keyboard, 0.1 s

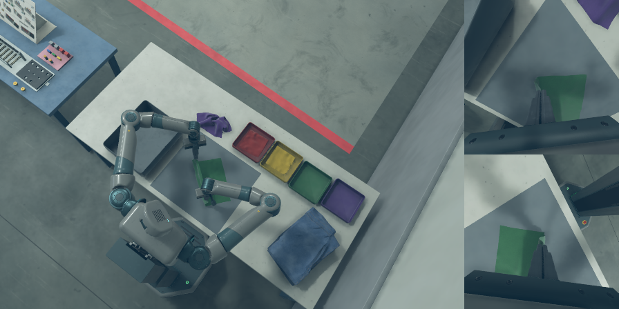R -52 2068 474, -7 100 -2, -96 -7 -25, 2. L -122 2069 730, 1 95 -30, 96 7 26, 1. Base. Camera 2976, 5 94 34, 100 -5 0

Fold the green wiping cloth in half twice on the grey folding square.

R> d6 f1 w1 j1 x1 L> d6 w1 q1 j1 x1
